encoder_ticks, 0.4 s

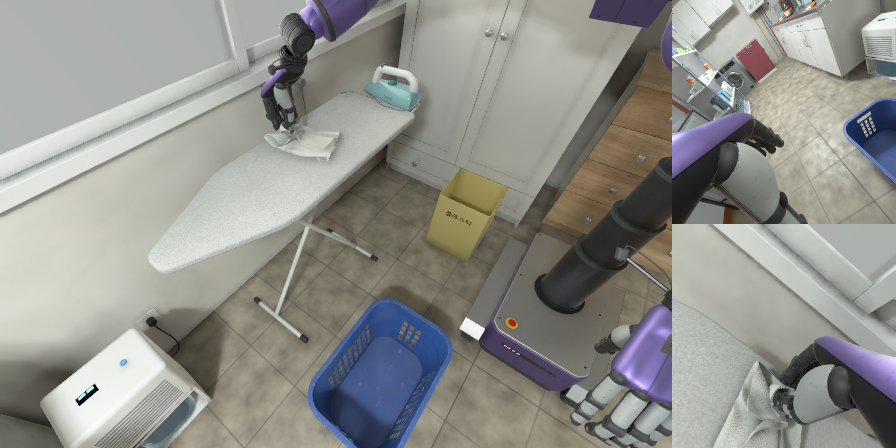R joints -46 91 22 65 80 -59 73, 470 -1139 925, -1 27 -96, 0 -96 -27, 4, tips 23 86 213, 37 115 219, 7 117 218, -22 116 213, -48 119 192. L joints 20 5 -49 100 -10 -85 49, 661 -5 791, 0 0 -100, -100 0 0, 168, tips 26 19 216, 37 -182 218, 7 -183 219, -22 -184 213, -49 -181 180. Torso joints 602. Camera 1195 -330 1591, -51 -42 -75, -62 78 -1
1521,3083,2293,2792,2957,1375,2884,4,23,86,213,37,115,219,7,117,218,-22,116,213,-48,119,192,2281,2104,1495,3188,1933,1083,2604,168,26,19,216,37,-182,218,7,-183,219,-22,-184,213,-49,-181,180,602

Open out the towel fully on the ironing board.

1522,3082,2291,2798,2943,1378,2898,0,29,98,207,36,104,216,7,113,217,-22,117,213,-48,120,192,2281,2104,1495,3189,1933,1083,2604,168,26,18,216,37,-182,218,7,-183,219,-22,-184,213,-49,-181,180,602
